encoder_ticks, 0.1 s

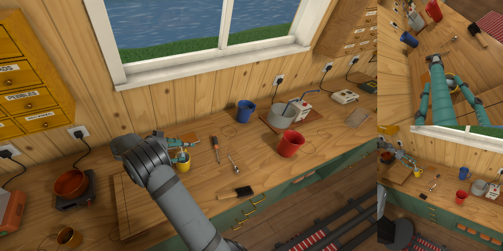R joints -87 11 58 76 -82 88 105, 391 497 198, 74 -35 -58, -42 -91 1, 91. Torso joints 862. Base. Camera 7 215 838, 58 39 -71, 56 -83 0
1055,2169,2704,2909,1116,3050,3248,91,862,0,0,2048

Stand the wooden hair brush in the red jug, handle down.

1062,2192,2633,2954,1168,3064,3287,91,862,0,0,2048
